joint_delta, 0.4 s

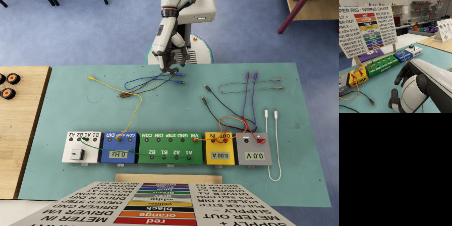R joints 12 -9 141 -33 -3 90, 584 -52 147, 48 43 -77, 61 -79 -6, 4, tips 24 48 155, 25 85 157, 9 62 105, -14 57 93, -30 55 85. Torso joints 495. Base. Camera 983 -98 774, -32 -2 -95, 7 100 -5

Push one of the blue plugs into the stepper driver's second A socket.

R532505517287427565499t500500500i499500500m500500500r500500500l500500500 B500500500
